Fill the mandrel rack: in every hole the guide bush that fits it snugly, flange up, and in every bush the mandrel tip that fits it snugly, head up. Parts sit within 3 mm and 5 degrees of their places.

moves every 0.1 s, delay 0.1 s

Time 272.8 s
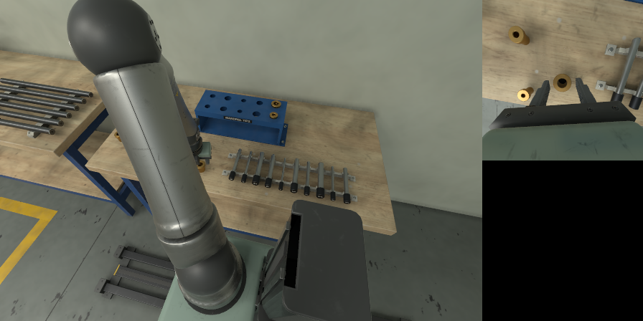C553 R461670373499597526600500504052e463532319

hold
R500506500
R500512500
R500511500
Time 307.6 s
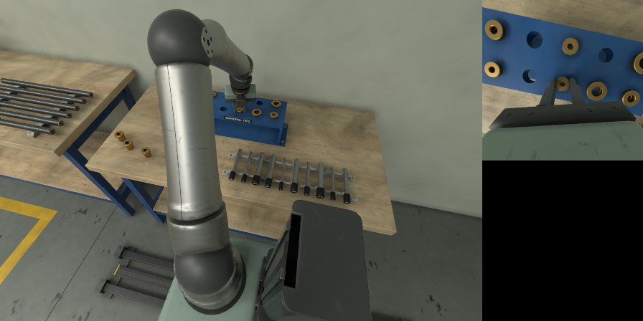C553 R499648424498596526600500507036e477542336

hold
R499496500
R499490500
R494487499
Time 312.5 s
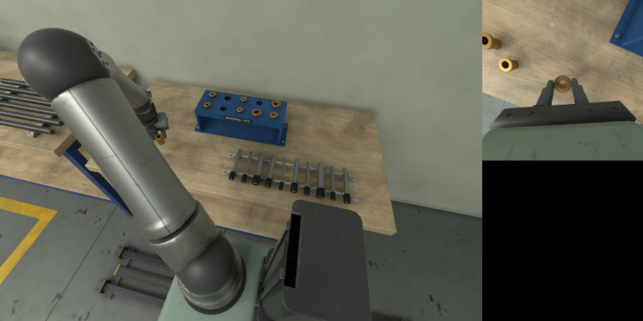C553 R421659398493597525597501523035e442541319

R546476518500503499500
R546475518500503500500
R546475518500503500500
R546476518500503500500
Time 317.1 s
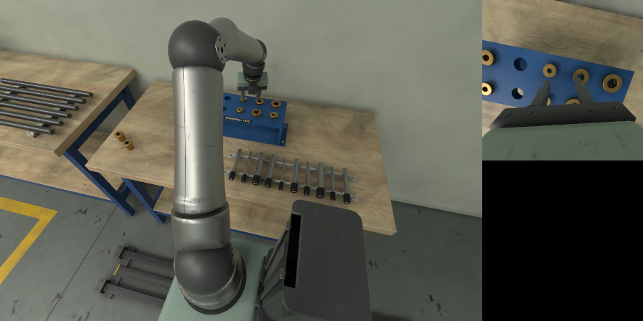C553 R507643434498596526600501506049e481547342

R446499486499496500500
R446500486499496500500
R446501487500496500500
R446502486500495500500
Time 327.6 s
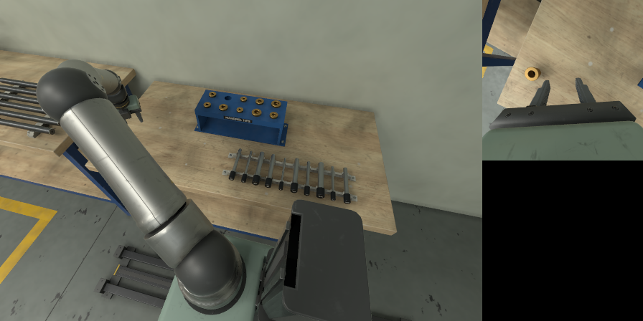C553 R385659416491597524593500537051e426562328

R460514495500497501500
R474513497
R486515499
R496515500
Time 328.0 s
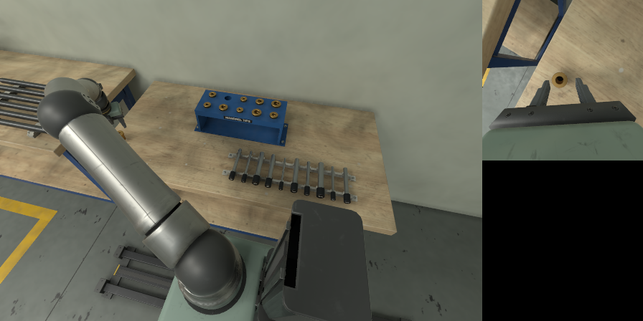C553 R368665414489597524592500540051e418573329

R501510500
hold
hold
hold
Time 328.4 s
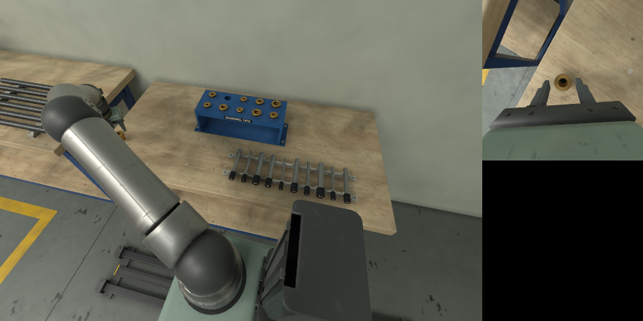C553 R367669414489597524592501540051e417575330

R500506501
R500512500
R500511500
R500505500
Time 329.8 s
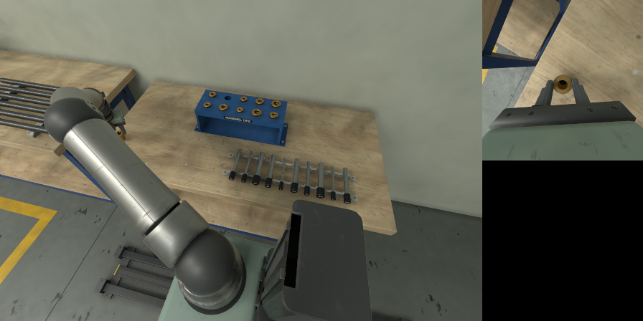C553 R367672414489597524592501540038e417577330

R522484506500501499500
R534482509500502500500
R543481511500502500500
R548480513500503500500e520476502
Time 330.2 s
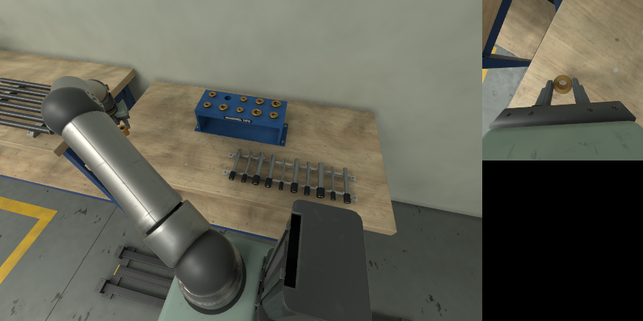C553 R376665416490596524592500538038e421569330

R548480512
R548480512500502500500
R549481513500503500500
R548481512500503500500
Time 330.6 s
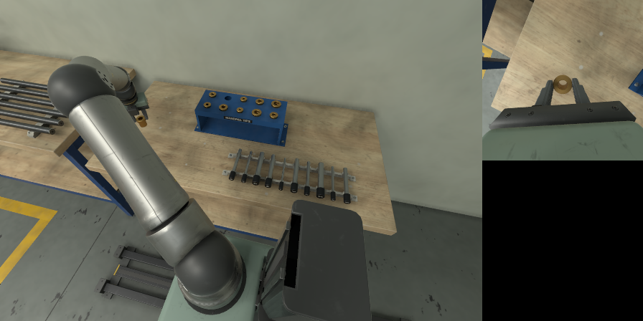C553 R397657422490596525594501535038e431559332

R548480512500503499500
R548480513
R547480513500502500500
R548480512500503500500
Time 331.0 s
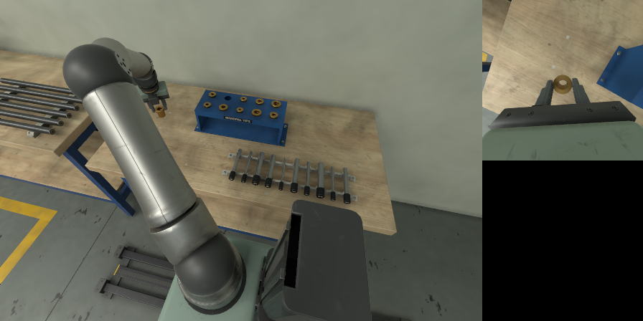C553 R418648427492596525595500532038e442552333

R548480512500503500500
R548481513500502500500
R548482513500502500500
R549485513500503500500
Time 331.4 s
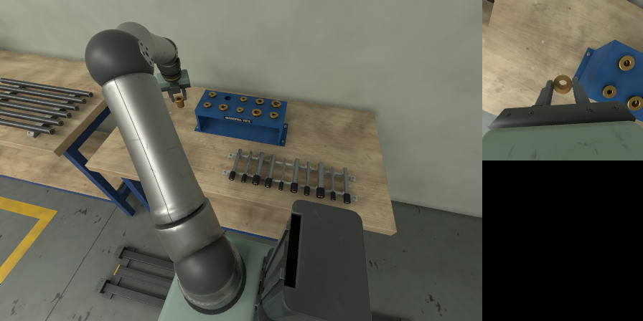C553 R440640433492596525596500528038e452548335

R550488513500503500500
R551493513500503500500
R551497514500503500500
R551500513500503500500
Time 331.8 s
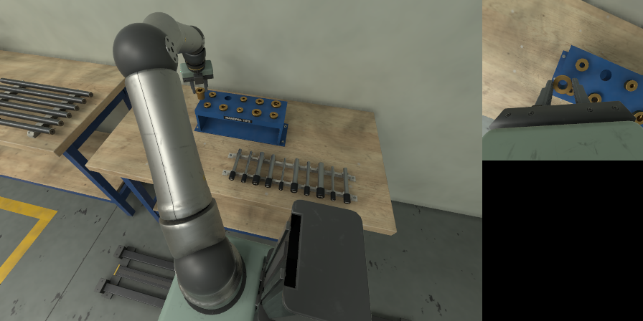C553 R462635439493596526597501524038e462547339

R549502513
R540503510500502500500
R529505508
R515508504
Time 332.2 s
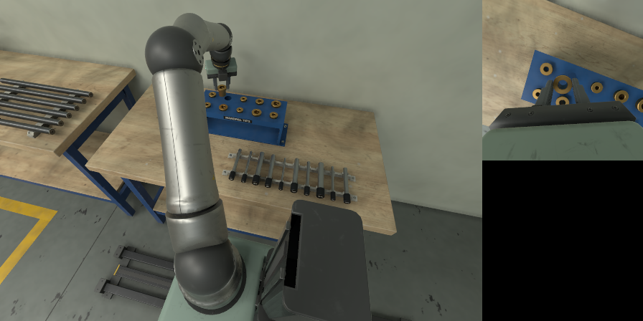C553 R482636444494597525598501520038e472551344

R505511501
R500508500
R500503500
hold
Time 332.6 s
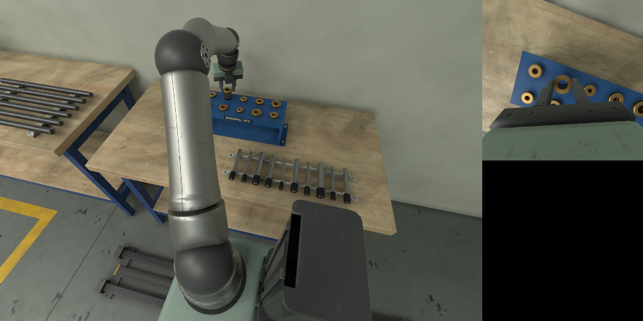C553 R486640446494597525598501520038e474553347

hold
R500500500
R500502500
R500505500
R500507500
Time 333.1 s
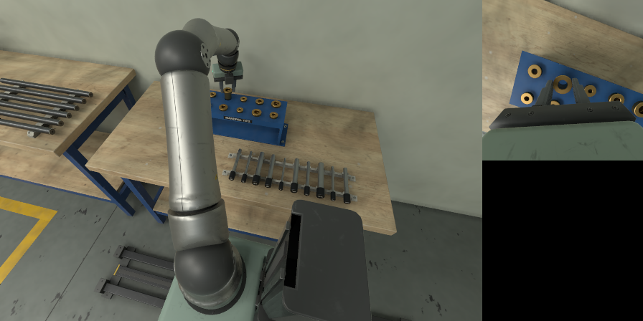C553 R486640446494597525598501520038e474553347

R500511500
R499514500
R500513500
R500510500
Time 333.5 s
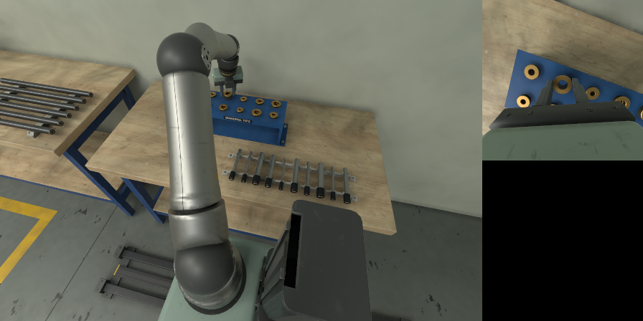C553 R486645446494597525598501520038e474555348

R500505500
hold
hold
R500500500500500500510
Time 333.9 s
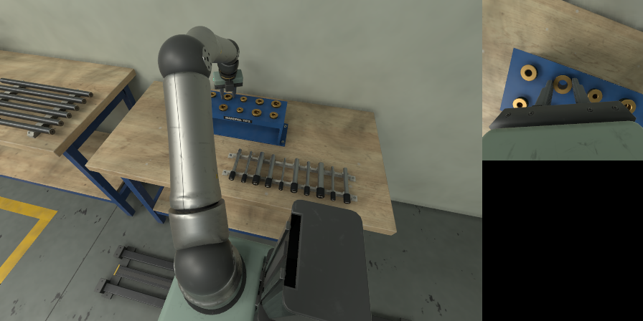C553 R486648446494597525598501520038e474556349

hold
hold
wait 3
R500498500
R500493500e496492500
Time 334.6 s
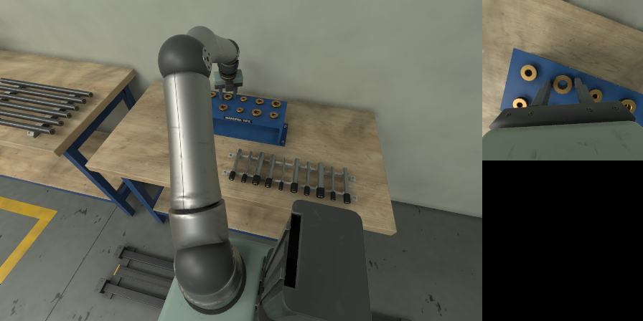C553 R486648446494597525598501520048e474556349

R500485500e496484500
R499478500e498478499
R501474500e500476498
R500473500e500476498
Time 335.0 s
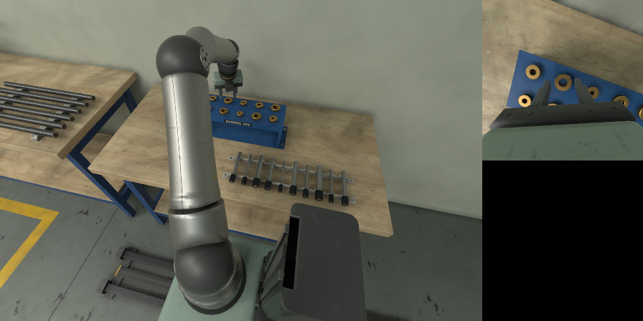C553 R486648446494597525598501520048e473556349

R500477500e500478499
R500479500e500478499
R500479500e500478500
R500479500e500478500
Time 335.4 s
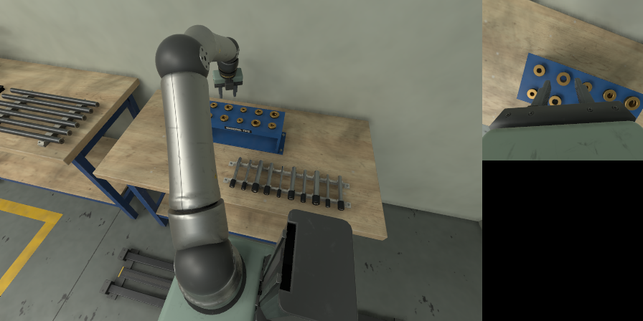C553 R486646446494597525598501520048e473556348

R500483500e500479501
R500489500e500485501
hold
hold
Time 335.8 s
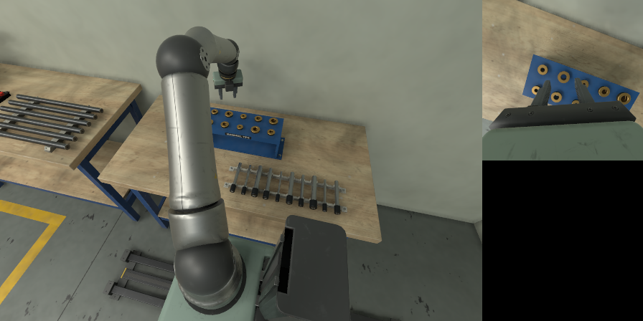C553 R486648446494597526598501520048e473556349

hold
hold
hold
B500500499
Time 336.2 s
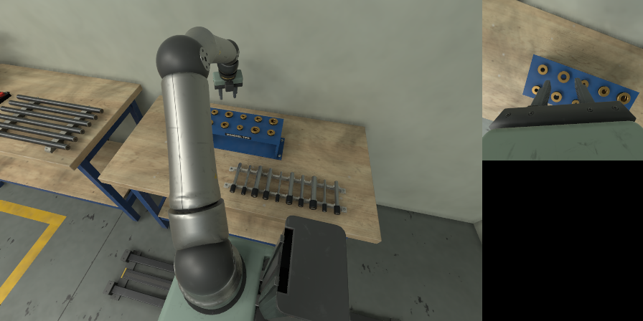C553 R486648446494597525598501520048e473556349

B502500494
B505500487
B508500479
B510500471
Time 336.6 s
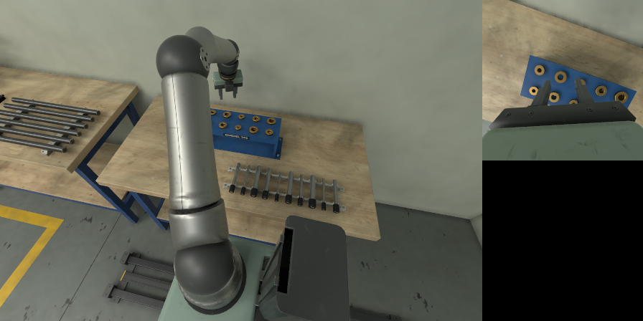C553 R486648446494597525598501520048e473556349

B513501463
B516501456
B519502449
B522503444
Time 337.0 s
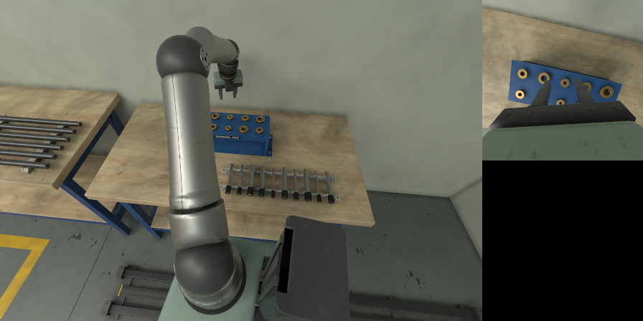C553 R486648446494597525598501520048e473556348

B524504438
B526506433
B528508429
B529510426
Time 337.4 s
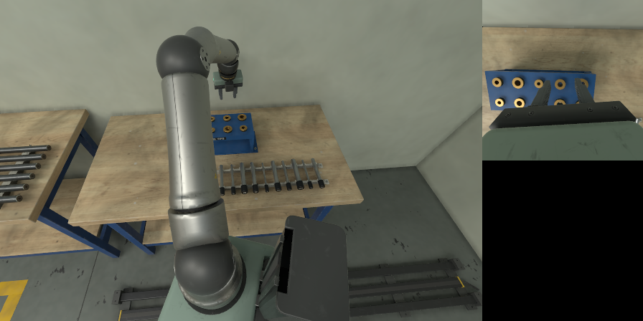C553 R486648446494597525598501520048e472556349

B530512422
B531514420
B531516419
B530519418
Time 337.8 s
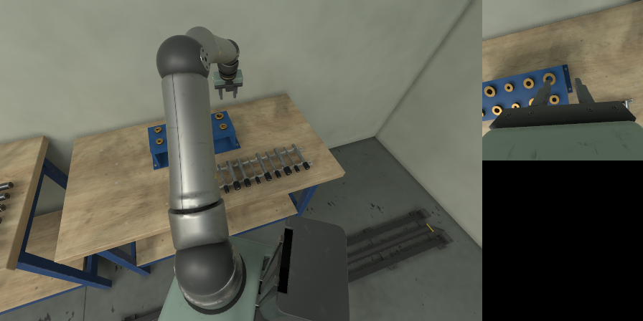C553 R486648446494597525598501520048e472556349

B528521418
B527522419
B525523421
B522523423
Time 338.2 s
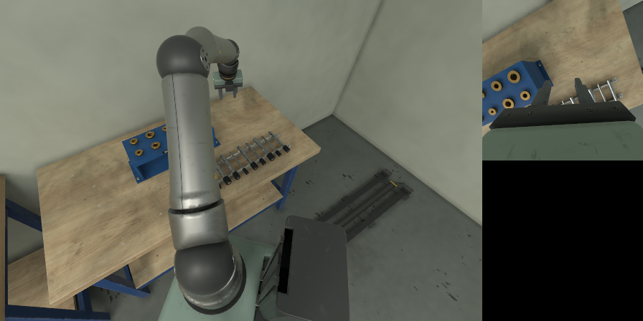C553 R486648446494597525598501520048e472556349

B519523426
B517523430
B515521435
B512520440
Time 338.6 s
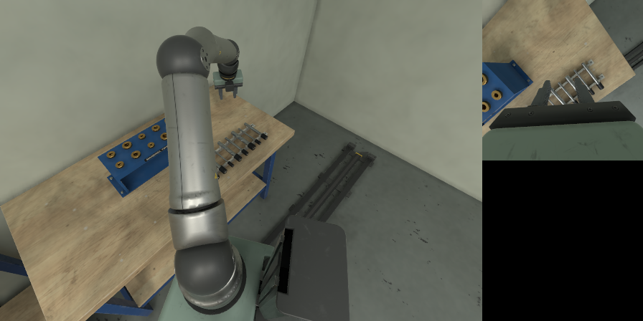C553 R486648446494597525598501520048e472556350

B509519446
B507516452
B506513459
B505511466
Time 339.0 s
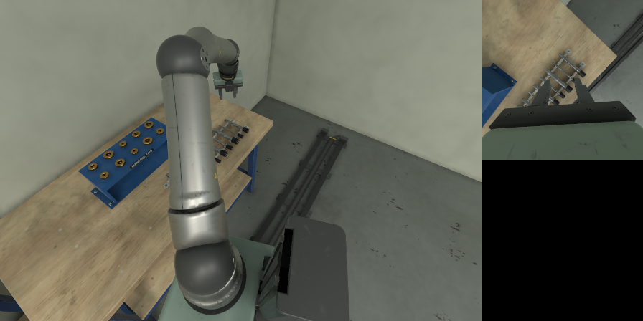C553 R486648446494597526598501520048e472556349

B503509473
R500500500 B501507481
B501504489
hold
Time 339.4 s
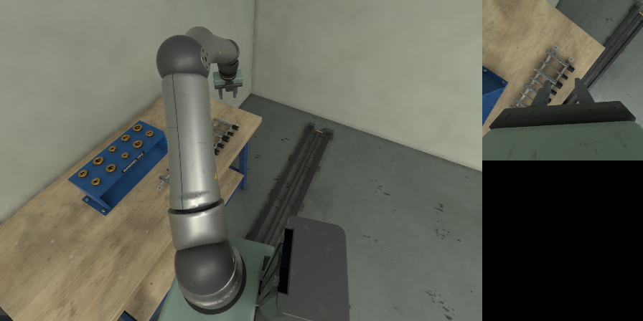C553 R486648446494597525598501520048e473556349

hold
hold
hold
R500499500501498499500
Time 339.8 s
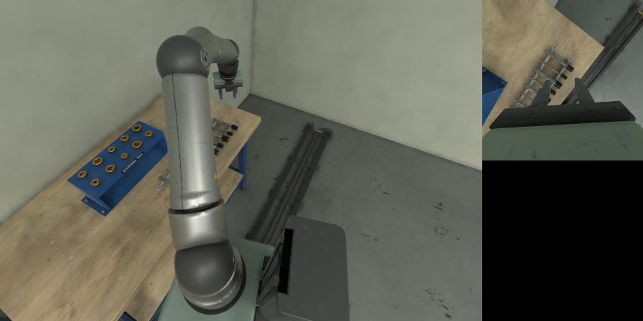C553 R486648446494597525598501520048e473556349

R501498500502496497500
R501501499504492494500
R500506499506489492500
R500507499507487491500
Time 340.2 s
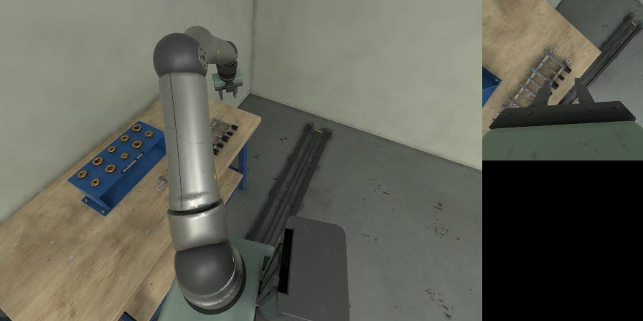C553 R486648445498596529596493529048e472555348

R501506500508486490500
R501507499508485489500
R501507499507485489500
R501506499507486490500
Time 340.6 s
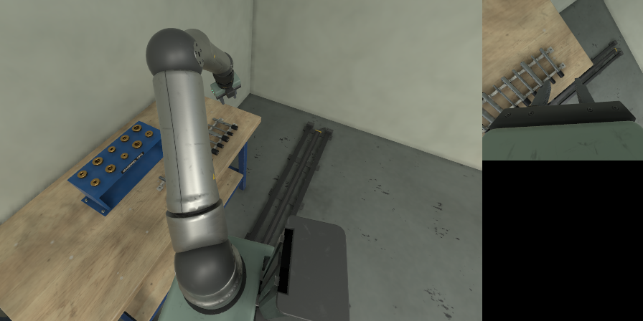C553 R487652445505591541585475547048e471552345

R500507499508486490500
R500507499508486490500
R500506500508486490500
R501506500508486490500
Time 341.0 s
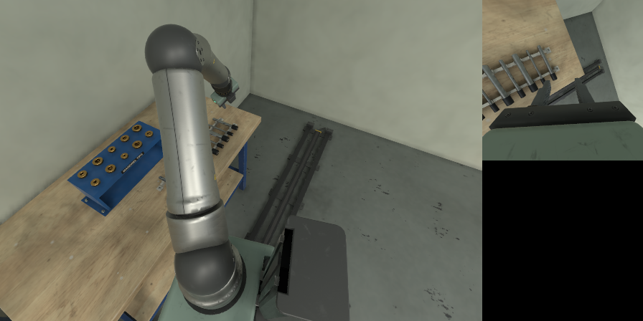C553 R487654445508585553568457559048e472549343

R500507499507485490489
R500507499507485490500
R499506499508486490500
R499506499508486490500
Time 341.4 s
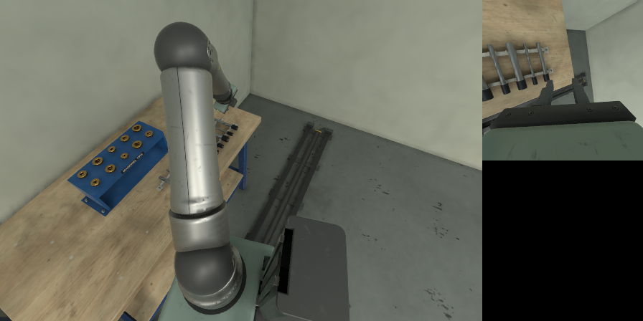C553 R487657445507577564546441566037e476549343

R499506499507486490500
R499507499507486490500
R499507499508485490500
R499506499508485490500
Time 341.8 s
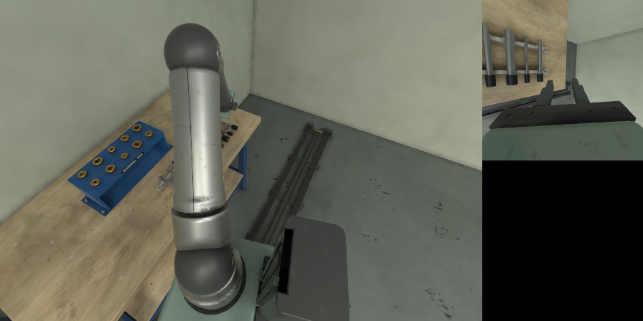C553 R486660444504568573521428566037e480549344

R499506498508486490500
R498507498508486490500
R499507498507486490500
R499506499507486490500e509508506
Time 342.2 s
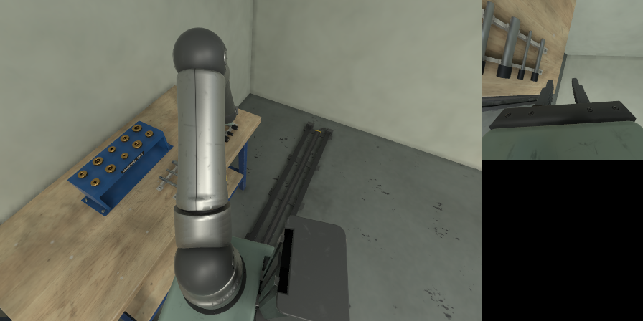C553 R486663443497559581495419558037e482552346

R498506498508485490500e509509507
R499507498508485490500e506510508
R498506498508486490500
R498507498507486490500
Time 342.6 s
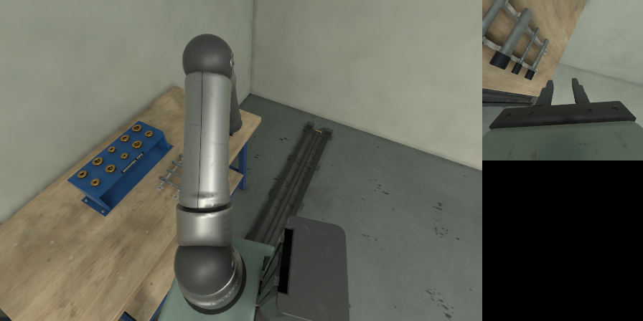C553 R485666443486550585470416545037e485556349

R498507498507485490500
R498507498508485490500
R497506497508486490500
R497507497508486490500
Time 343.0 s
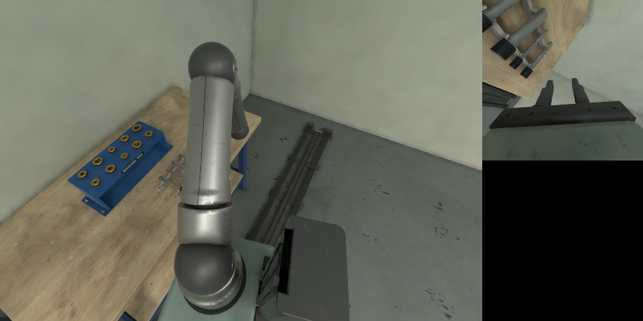C553 R484669442475543586449418526037e486561353

R498507497508485490500
R499507497507486490500
R498507497507486490500e506512506
R497507497508485490500
